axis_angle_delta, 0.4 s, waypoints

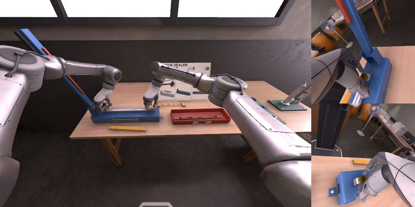R 637 24 90, 1 1 -100, -76 65 0, 13, tips 16 30 122, 18 72 124, 7 47 80, -11 44 71. L 625 324 91, 0 0 -100, 77 -64 0, 13, tips 16 -30 122, 18 -71 123, 7 -47 80, -11 -43 71. Base. Head 0 40. Camera 144 2 549, 76 0 -65, 0 -100 0

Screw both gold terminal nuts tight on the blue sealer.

right position: -0.2 0.0 0.1; rotation: -0.04 0.02 1.00 14.3; thumb: 0.1 0.0 0.0; index: 0.0 -0.1 0.0; middle: 0.0 0.0 0.1; ring: 0.0 0.0 -0.1
left position: -0.1 -0.1 0.0; rotation: 0.01 0.00 1.00 14.2; gripper: 1.3; thumb: 0.0 0.0 0.0; index: 0.0 0.0 0.0; middle: 0.0 0.0 0.0; ring: 0.0 0.0 -0.1
base: 0.0 0.0 0.0
